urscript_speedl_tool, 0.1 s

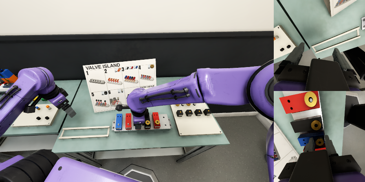R 6 530 240, 0 100 0, 6 0 -100, 34. L -359 462 282, 0 100 0, 84 0 -54, 92. Base. Head 14 49. Camera 610, 0 75 66, 100 0 0

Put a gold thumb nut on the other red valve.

speedl(in_tool([-0.001, -0.002, -0.067, 0.00, -0.01, -0.27]), a=5) # right
rq_move(162) # right
speedl(in_tool([0.000, 0.000, 0.000, 0.00, 0.00, 0.00]), a=5) # left
rq_move(6) # left
set_base([0.000, 0.000, 0.00])
set_head([0.00, 0.00])
